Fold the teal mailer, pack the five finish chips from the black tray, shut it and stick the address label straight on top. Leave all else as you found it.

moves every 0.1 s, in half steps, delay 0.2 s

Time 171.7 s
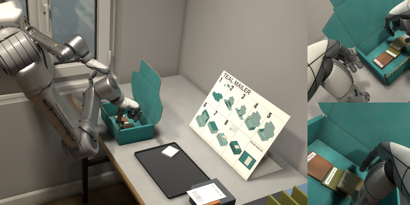C530 R491742634502600501591498542033t514517624i516585626m507547571r489544563e455711536 L457732673504598482401501483053t513484634i525415636m506414635r489414631e349673711

R529472391t499497501m500500506r500499505e514502413
R549494376t499498500m500499505e515498391
R558498381498494500500t500501500r500500502e519488390
R581504414498480500500t500499502i500502501e539470404
R606510448498468500500i500501501r500500501e564452424
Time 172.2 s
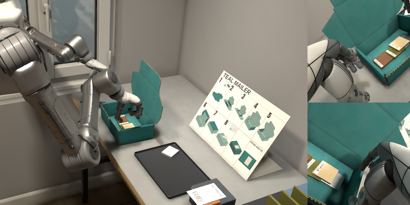C530 R498733608502600501590498543040t513512628i516589630m507547580r489543570e459711514 L457732672504598482401501483053t513484634i525415636m506414635r489414631e349673711

R624514474500460500500t499497503i500503503e579438446
R632514487500454500500t500499501i500501501
R632512489502452500500t499497504i500503504
R622510489504456499500t499498503
R577504491504474499500i500502502
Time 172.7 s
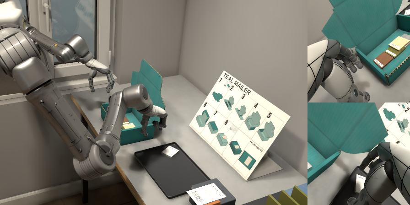C530 R529737601501600500568500573044t512510631i516592633m507547580r489543571e478695500 L457732673504598482402501483053t513484634i525415636m506414635r489414631e349673711

R530498496
hold
hold
hold
hold
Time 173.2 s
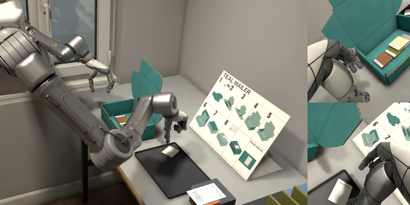C530 R539738600501600501560498580047t512508634i516594635m507547580r489543571e484689500 L457732672504598482401501483053t513484634i525415636m506414635r489414631e348673711

R500500500500498500500
hold
hold
hold
R495536497
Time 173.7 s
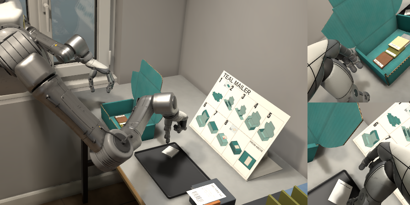C530 R539738600501600501559498581047t512508634i516594635m507547580r489543571e484689500 L457732672504598482401501483053t513484634i525415636m506414635r489414631e348673711

R495570497500496500500
R495578497
R497560496
R495548497
R495536497t500501498i500498498
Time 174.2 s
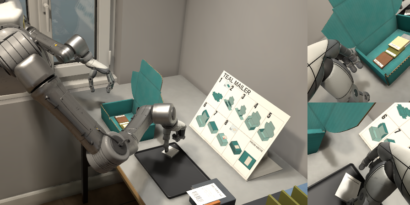C530 R538754599501600501557499582047t512508634i516594635m507547580r489543571e480693502 L457732673504598482401501483053t513484634i525415636m506414635r489414631e348673711

R498520498t501504495i500495495
R500508498t502506494i500494494
R500508498t502506495i500496495
R502506498t501506494i500495494
R500504498t501507495i500493495
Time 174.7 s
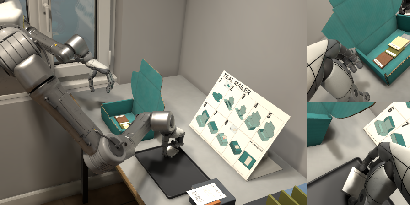C530 R538758599501600501558499582038t513513628i516588629m507547580r489543571e479695504 L457732672504598482401501483053t513484634i525415636m506414635r489414631e349673711

R500504500t500502501i500498501
Rt500505502i501493502m500500498r500500498
Rt500509502i502488501m500500496r500500497
Rt500511500i502487499r500500497
R499502496t500512498i501487497m500500497r500500497
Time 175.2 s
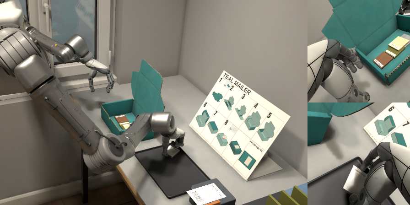C530 R538758600501600501558499582036t513515627i516586628m507547578r490543570e478695504 L457732673504598482401501483053t513484634i525415636m506414635r489414631e348673711

R499492496t500512498i501488497m500500497r500500497
R497478496t500512498m500500497r500500497
R498452498t500512498m500500497r500500497
R500430498t500510498m500500497r500501497
R498414500t500510498m500500497r500501497
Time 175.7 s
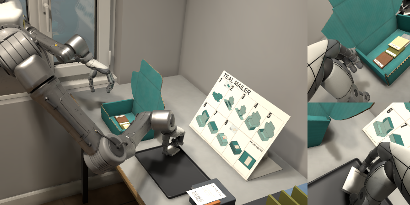C530 R538754599501600501558499582032t514517626i516584627m507547573r490543565e479694502 L457732673504598482401501483053t513484634i525415636m506414635r489414631e349673711

R498418498t500510499m500500497r500501497
R498446498t500510499m500501497
Rt500510499r500501498e512484498
Rt500510499r499502499
Rt500510499m500501499
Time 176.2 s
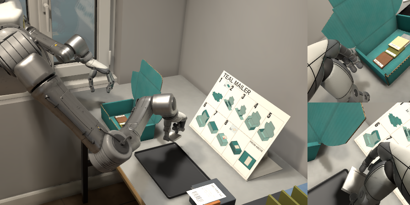C530 R538739599501600501558498582033t514517626i516584627m507548569r489545561e483689499 L457732673504598482401501483053t513484634i525415636m506414635r489414631e348673711

R491496495500502500500t500510499
R453488480500524500500t500510498
R414482464500548500500t500510498
R389476459500560500500t500509499
R389474469500558500500t500509499
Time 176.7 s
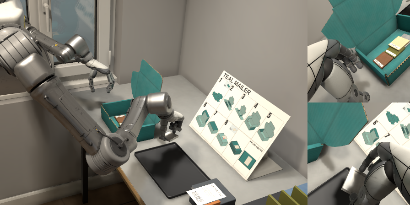C530 R529737596501600501570499571033t514517626i516584627m507549568r489547560e476695496 L458732673504598482401501483053t513484634i525415636m506414635r489414631e348673711

R394476507498544500500t500509499
R401478544498526500500t500509499
R411482573498512500500t500510499i501489497
R422484590t500510499e490522596
R437490598t500510499e501512603
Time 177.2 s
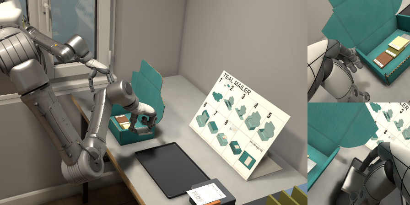C530 R503731601502600502590498544033t514517626i516584627m507549568r489547560e461709506 L457732673504598482402501483053t513484634i525415636m506414635r489414631e349673711

R450494602t500510498i502489497e499504605
R458498603t500510498e495498604
R462498600t500510498e494494600
R464500600t500510499e492490598
R466502598t500510499e489486592
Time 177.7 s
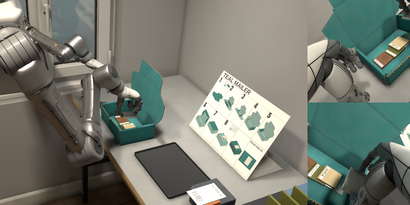C530 R490730628501600500590499544033t514517626i517584627m507549568r489547560e460710533 L457732673504598482401501483053t513484634i525415636m506414635r489414631e349673711

R470516587t500510499e485486579
R480538570t500510499e484490557
R496562541t500510498e486498526
R508578515t500510498e490504501
R510580501t500510498e491508493
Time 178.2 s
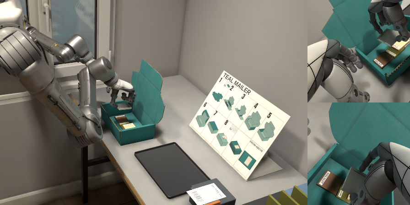C530 R485740649501600500590499544033t514517626i517584627m507549568r489547560e456707550 L457732673504598482401501483053t513484634i525415636m506414635r489414631e349673711

R510574499t500510499e491506495
R504558499t500510499e492506497
R502542498t500510499e493504497
R499522494t500510499
Rt500508499i500492498
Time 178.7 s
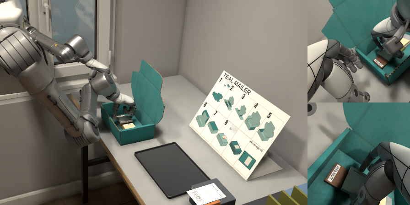C530 R486755650501600500590499544033t514517626i517584627m507549568r489547560e454709550 L457732673504598482402501483053t513484634i525415636m506414635r489414631e349673711

R501504494t500503500i500497500
Rt500501500i500500501
R501502494t500500501
R501494494t500500501i500501502
R497458492t500499502i500501503
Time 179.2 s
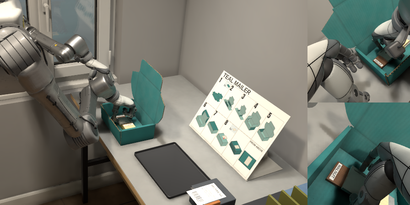C530 R486755650502600501590498544034t514516626i517585627m507549568r489547560e454709549 L457732673504598482402501483053t513484634i525415636m506414635r489414631e349673711

R492418487t499497503i500504505
R484396472t498491506i500507507m500499505r500498504e515496492
R483398450t499495503i500502500m500498508r501497507e517500477
R504426417500500498500t499494502i500503501m500499509r501497507e518506445
R531458389499500496500t500501499i500501499m500500507r500499506e520510412
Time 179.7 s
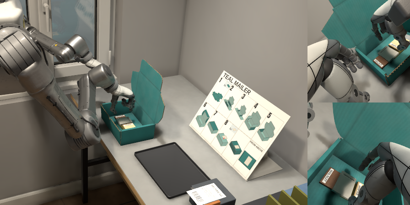C530 R484734643502600502590497544043t512509632i516589633m507547574r489544566e456709546 L457732673504598482401501483053t513484634i525415636m506414635r489414631e349673711

R547480374499500496500t500498501i500506503r500500504e521508392
R551486374499500496500t500501500i500501501m500500503e518502386
R551486374501500496500t499496502i500504502r500500502e516496383
R546486380i500502501e510492387
R529490423e506492430
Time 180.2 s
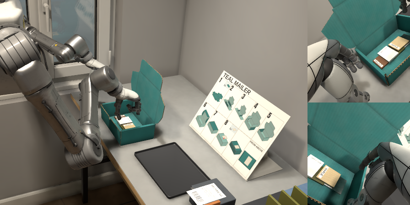C530 R495730614506600503590494544046t512508633i516594634m507547580r489543571e460710518 L457732673504598482401501483053t513484634i525415636m506414635r489414631e349673711

R512496470e503494477
Re502498500
hold
R498498498
Le493530481
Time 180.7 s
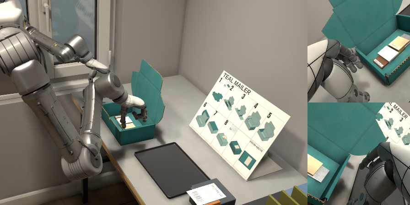C530 R498729605506600503590494544051t511505634i516596635m507547580r489543571e461709509 L457732673504598482402501483053t513484634i525415636m506414635r489414631e349673711

Le484562460
Le484578444
Le489578437
L500498498e494578430
Le499580423
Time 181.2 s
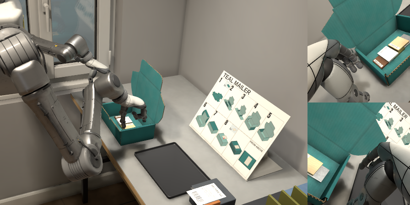C530 R498728605506600503590494544051t511505634i516596635m507547580r489543571e461709509 L457732673504598481401501483053t513484634i525415636m506414635r489414631e345687701

Le505572424
hold
Le505516481
hold
hold
